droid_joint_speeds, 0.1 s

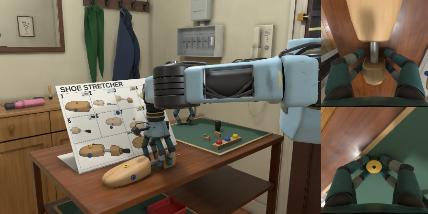R joints 75 49 -81 36 -95 82 -34, 537 -526 23, 0 -1 -100, -93 -36 0, 23, tips 19 -20 131, 19 20 131, -19 20 131, -19 -20 131. L joints 85 8 -100 71 -88 83 33, 468 -5 28, -8 4 -100, 86 -51 -8, 41, tips 19 28 131, 19 -29 131, -19 -34 131, -19 34 131. Torso joints 724. Base. Camera 146 790 387, 36 -91 -21, -93 -37 0

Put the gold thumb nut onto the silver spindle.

[0.00, -0.01, 0.00, -0.01, 0.00, 0.00, 0.00, 0.87, 0.000, 0.024, 0.000, 0.000, -0.019, 0.001, 0.000, -0.023, 0.000, 0.000, 0.019, 0.000, 0.00, 0.00, 0.00, -0.01, 0.00, 0.00, 0.00, 0.71, 0.000, -0.019, 0.000, 0.000, 0.017, 0.001, 0.000, 0.000, 0.000, 0.000, 0.000, 0.000, 0.000, 0.000, 0.000, 0.00]
